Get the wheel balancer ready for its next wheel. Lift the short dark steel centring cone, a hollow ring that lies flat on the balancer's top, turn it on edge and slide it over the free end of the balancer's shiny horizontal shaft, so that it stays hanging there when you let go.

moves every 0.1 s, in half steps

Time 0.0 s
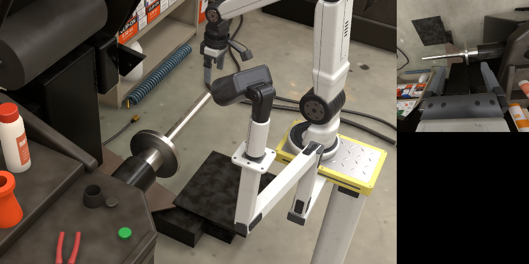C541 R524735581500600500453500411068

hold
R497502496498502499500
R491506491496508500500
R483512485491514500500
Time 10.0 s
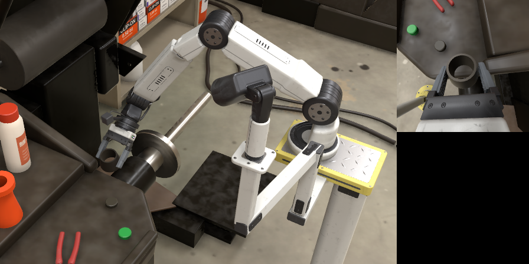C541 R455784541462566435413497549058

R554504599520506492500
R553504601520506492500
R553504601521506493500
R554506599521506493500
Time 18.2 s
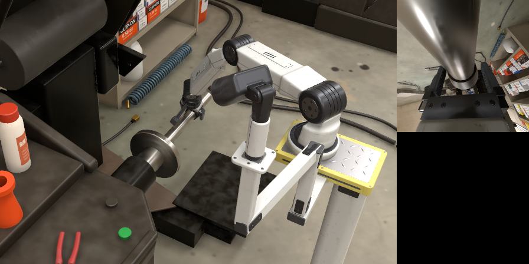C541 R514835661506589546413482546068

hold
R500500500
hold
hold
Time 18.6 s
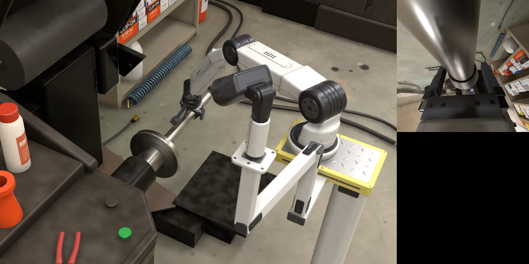C541 R514835661506589546413482546068

R501486498
R504472495
R505454494
R507440490
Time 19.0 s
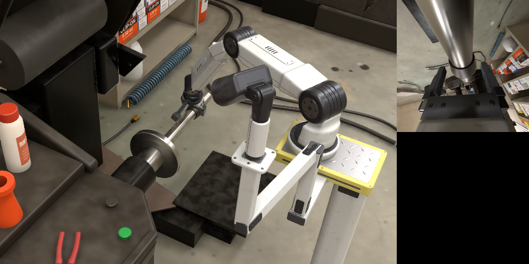C541 R515828660506588546413482545068

R509426486
R511420486
R509424486
R507434490
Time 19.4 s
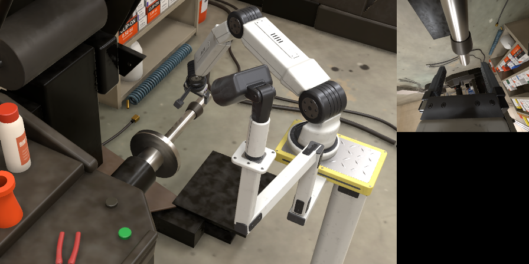C541 R516812657506588546413482545068

R506452492
R505470494
R504486497
hold
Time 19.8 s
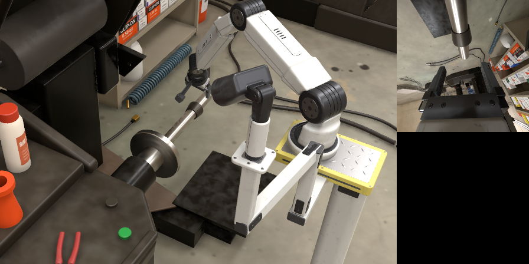C541 R517806656506589546413482546068

hold
R500500500
hold
hold
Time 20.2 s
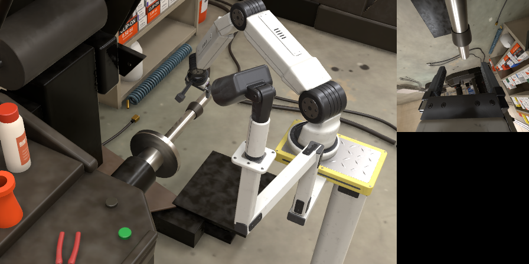C541 R517806656506589546413482546068

hold
hold
hold
hold
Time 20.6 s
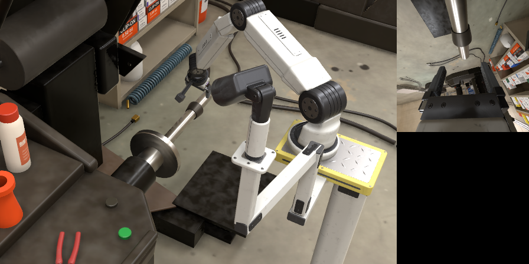C541 R517806656506589546413482546068

done
